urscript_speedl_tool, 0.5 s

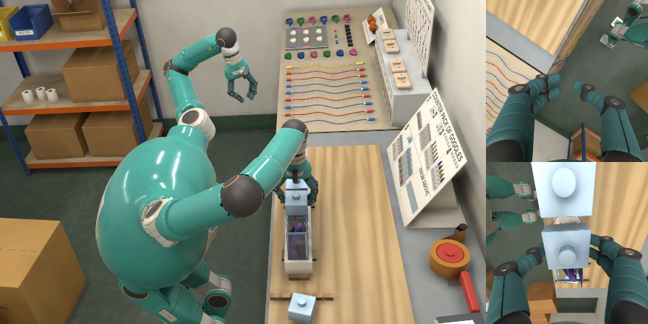R 48 1011 1135, -2 100 1, 100 2 -8, 57, tips 0 -37 145, 12 37 147, -12 37 147. L -92 952 1642, 18 98 -1, -89 16 -42, 16, tips 0 17 145, 12 -16 146, -12 -16 147. Base. Camera 1220, -6 60 79, 99 11 0

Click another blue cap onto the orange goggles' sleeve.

speedl(in_tool([-0.003, 0.003, 0.025, -0.05, -0.06, 0.00]), a=5) # right
rq_move(169) # right
set_thumb([0.000, 0.000, 0.000]) # right
set_index([0.000, 0.000, 0.000]) # right
set_middle([0.000, 0.000, 0.000]) # right
speedl(in_tool([0.000, 0.000, 0.000, 0.00, 0.00, 0.00]), a=5) # left
rq_move(223) # left
set_thumb([0.000, 0.000, 0.000]) # left
set_index([0.000, 0.000, 0.000]) # left
set_middle([0.000, 0.000, 0.000]) # left
set_base([0.000, 0.000, 0.000])
